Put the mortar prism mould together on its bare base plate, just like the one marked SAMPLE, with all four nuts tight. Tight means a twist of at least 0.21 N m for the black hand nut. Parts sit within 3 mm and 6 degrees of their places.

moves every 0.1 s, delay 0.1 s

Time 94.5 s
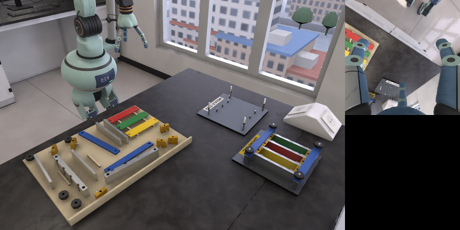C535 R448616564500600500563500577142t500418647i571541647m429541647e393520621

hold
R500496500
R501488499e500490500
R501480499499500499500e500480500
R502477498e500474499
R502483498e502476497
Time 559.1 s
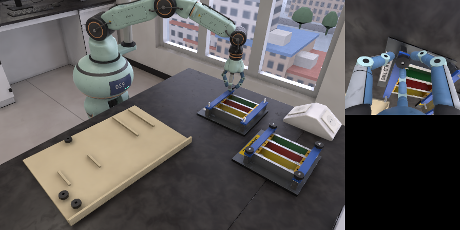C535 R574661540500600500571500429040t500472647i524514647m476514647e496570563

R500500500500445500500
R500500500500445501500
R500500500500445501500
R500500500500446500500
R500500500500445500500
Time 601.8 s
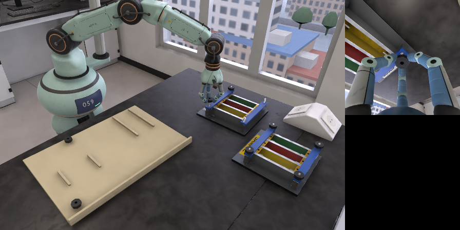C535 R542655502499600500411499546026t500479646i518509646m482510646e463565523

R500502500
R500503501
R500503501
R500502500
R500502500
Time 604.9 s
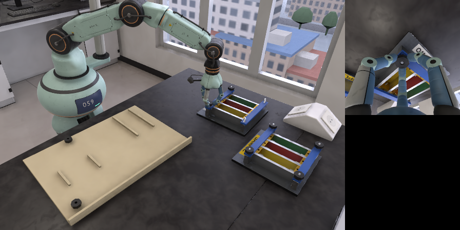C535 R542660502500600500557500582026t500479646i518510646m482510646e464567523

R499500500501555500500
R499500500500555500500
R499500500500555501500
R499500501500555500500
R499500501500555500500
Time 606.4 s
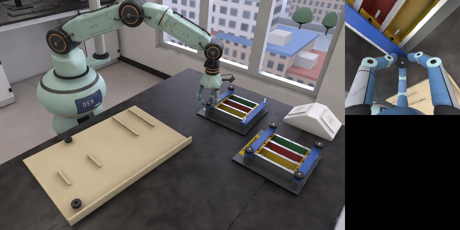C535 R542661502500600500444500417026t500480646i519510646m482510646e464567523

R500500501500555500500
R500500500500554500500
R500500500500551500500t500508496i491494495m507492496
R500500500500532500500t500503499i497498499m503497499
R500500501500512500500t500499500i501501500m499501500
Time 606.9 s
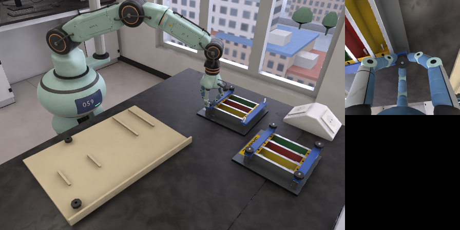C535 R542661502500600500400500499026t500479646i519510646m482510646e464567523

Rt500497500i503502500m497502500
R500500500t500495500i504503500m495502500
Rt500494500i504503500m495503500
Rt500496500m496502500
hold
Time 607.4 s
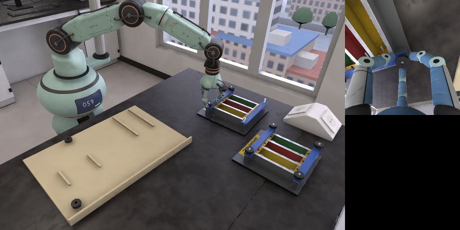C535 R542661502500600500400500504038t500473646i523513646m477513646e464567523

hold
hold
R500500500500477500500
R500500500500454500500
R500500500500446500500
R500500500500445500500
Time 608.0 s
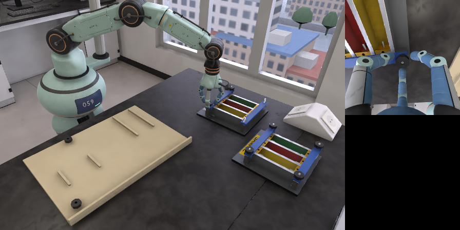C535 R542661502500600500405500470040t500472646i524514647m476514646e464567523

R500500500500445500500
R500500500500446500500
R500500500500445500500
R500500500500445500500
R500500500500445500500
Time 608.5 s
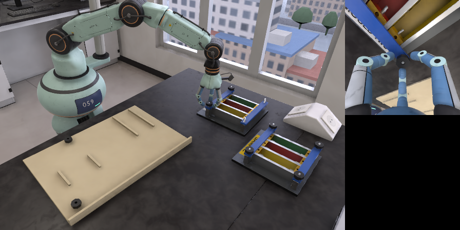C535 R542661502500600500478500402040t500472646i524514647m476514646e464567523

R500500500500445500500
R500500500500446500500
R500500500500445500500
R500500500500444500500
R500500500500445500500
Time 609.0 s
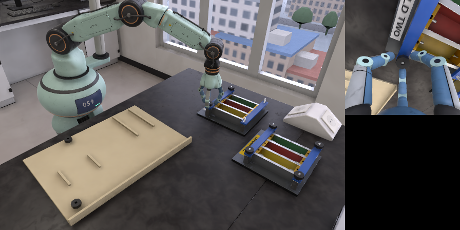C535 R542661503500600500573500432040t500472646i524514647m476514646e464567523

R500500500500445500500
R500500500500445500500
R500500500499445500500
R500500500499446500500
R500500500500445500500
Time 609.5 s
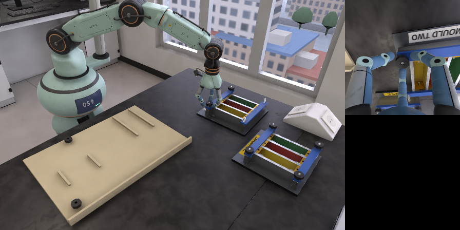C535 R542661502500600500596500529040t500472646i524514647m476514646e464567523

R500500500500444501500
R500500500500445500500
R500500500500446500500
R500500500500446500500
R500500500500445500500
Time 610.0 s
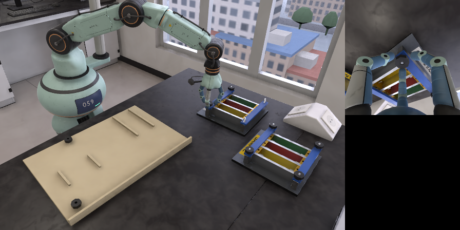C535 R542660502499600500523500597040t500472646i524514647m476514646e464567523

R500500500500445500500
R500500500500445500500t500504500i496498500m503498500
R500500500500446499500
R500500500500450499500t500504500i496498500m503498500
R499500500499468500500t500504500i496498500m504498500
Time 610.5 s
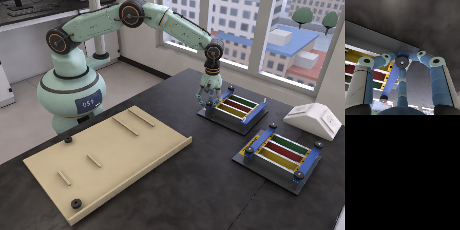C535 R542661502499600501428499569035t500475646i522513647m477513646e464567523

Rt500504500i496498500
R500500500500498500500t500499500i496498500m504498500
Ri498499500m504498500
Rt500502499m501500500
R500500501500504500500t500507498i494496497m505497498
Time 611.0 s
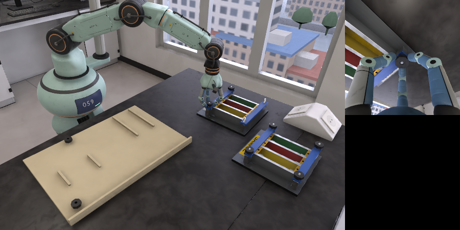C535 R542661502499600500411499546029t500476647i518511647m481511647e464567523

R501500500500524500500t500510497i489494495m509495496
R500500500500544500500m509495495
R500500500500553500500i488495494m509494495
R500500500500555500500t500509497i487494494m510493495
R500500500500555500500t500510496i485494493m511492494
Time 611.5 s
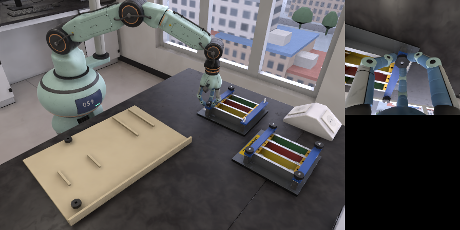C535 R542661502499600500448500586026t500478646i518510647m483511646e464567523

R500500500500554500500m512492494
R500500500500555500500t500510496
R500500500500555500500
R500500500500555500500
R500500500500556500500
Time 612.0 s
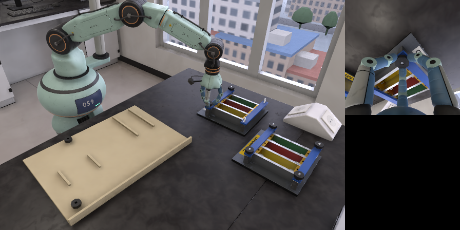C535 R542661502499600500547501588025t500479646i517510646m482511646e464567523

R499500500501555500500
R499500500501555500500
R499500500500555500500
R499500500500555500500
R499500500500555500500
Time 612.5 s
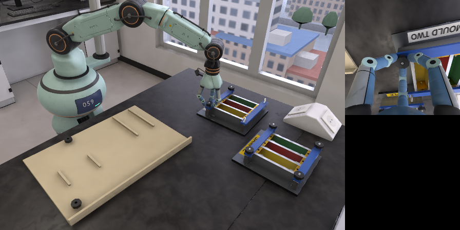C535 R542661502499600500600501503025t500479646i517511646m482511646e464567523

R499500500500555500500
R499500500500555500500
R499500500500556500500
R499500500500555500500
R499500500500555500500i485494493m513492493
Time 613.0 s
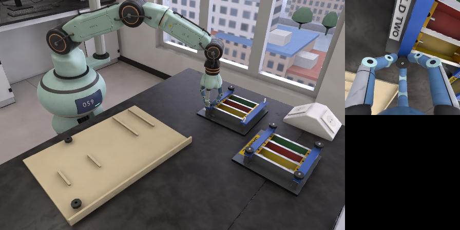C535 R542661502500600500552500415025t500479646i518511647m483511646e464567523

R499500500500554500500
R499500500500555500500
R499500500500555500500
R499500501500555500500
R499500501500555500500
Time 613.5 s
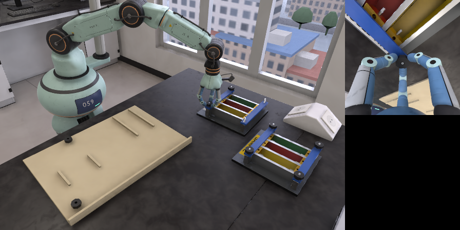C535 R542661502499600500453500412025t500479646i518511647m483511646e464567523

R499500501500555500500
R499500501500555500500i484495493
R499500501500551500500t500507497i488496495m509494496
R499500501500532500500t500502499i496499499m503498499
R499500501500512500500t500499500i501501500m499501500
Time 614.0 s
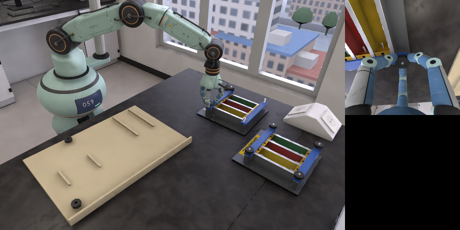C535 R542661502500600500400500493026t500479646i518511647m483511646e464567523

Rt500497500i503502500m497502500
Rt500496500i504503500m496503500
Rt500495500i505504500m495502500
Rt500496500
Rt500498500i502501500
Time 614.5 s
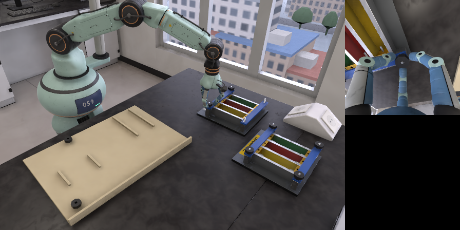C535 R542661503499600500400499504036t500474647i522513647m479514646e464567523

hold
Rm499500501
hold
Rm499500500
hold
R500500500500496500500
R500500500500477500500
R500500500500456500500
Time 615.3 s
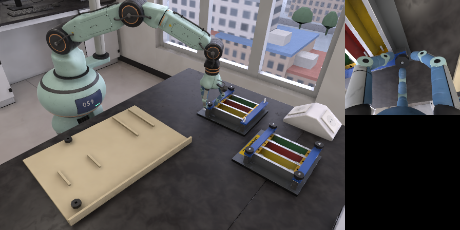C535 R542661502500600500400500496041t500472647i525514647m476514646e464567523

R500500500500447500500
R500500500500446500500
R500500500500446500500
R500500500500446500500
R500500500500445500500
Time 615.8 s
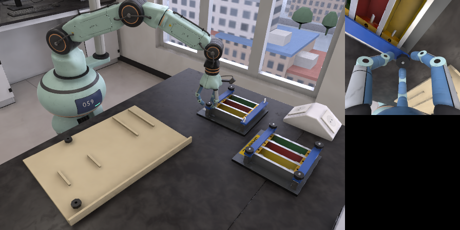C535 R542661503500600500449500414041t500472647i525514647m476514646e464567523

R500500500500444500500
R500500500500445500500
R500500500500446500500
R500500500500445500500
R500500500500445500500
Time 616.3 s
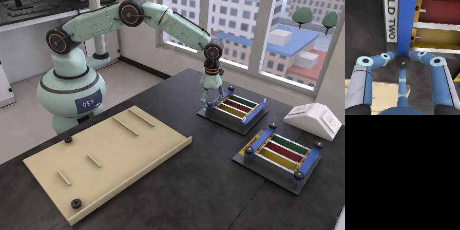C535 R542661503500600500548500413041t500472647i525514647m476514646e464567523

R500500500500445501500
R500500500500445501500
R500500500500445500500
R500500500500446500500
R500500500500446500500
